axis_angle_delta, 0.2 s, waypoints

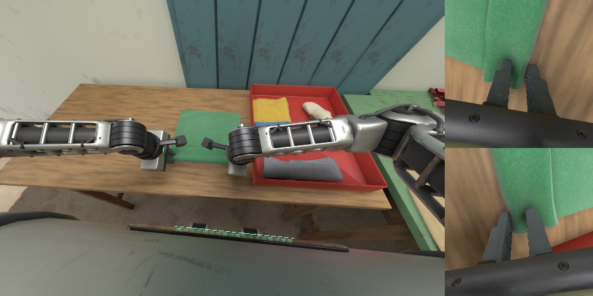R 341 -12 819, 29 6 -95, 95 2 30, 18. L 336 205 819, 29 -6 -95, -96 -4 -29, 18. Base. Head 5 58. Camera 109 6 1271, 53 5 -85, 9 -100 0

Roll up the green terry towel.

right position: -0.3 0.0 -0.1; rotation: -0.28 0.94 0.22 0.2; gripper: 1.3
left position: -0.3 0.0 -0.2; rotation: 0.30 -0.90 0.31 0.1; gripper: 1.4
base: 0.0 0.0 0.0
